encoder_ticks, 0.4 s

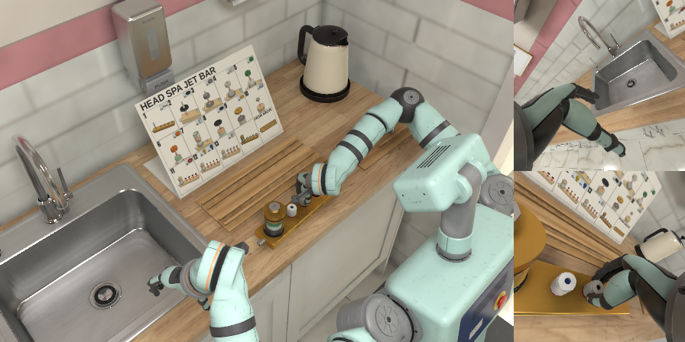R joints 120 35 -90 108 114 -115 164, 483 -3 53, 0 1 -100, 88 -47 0, 20, tips 12 22 104, 20 54 105, 5 55 105. L joints 133 125 -76 114 136 -125 84, 356 481 271, 0 1 -100, -91 -42 -1, 81, tips 13 10 103, 18 -89 104, 3 -90 105. Torso joints 178. Base. Camera -89 690 1118, 50 -46 -73, -68 -73 -1
3414,2450,1024,3277,3350,741,3911,20,12,22,104,20,54,105,5,55,105,3557,3466,1179,3351,3600,622,2999,81,13,10,103,18,-89,104,3,-90,105,178,0,0,2048

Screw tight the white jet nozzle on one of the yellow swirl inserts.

3250,2552,1183,3379,3125,873,3467,25,12,20,105,20,57,105,5,59,105,3557,3466,1180,3351,3602,621,3000,81,13,10,103,18,-89,104,3,-90,105,178,0,0,2048
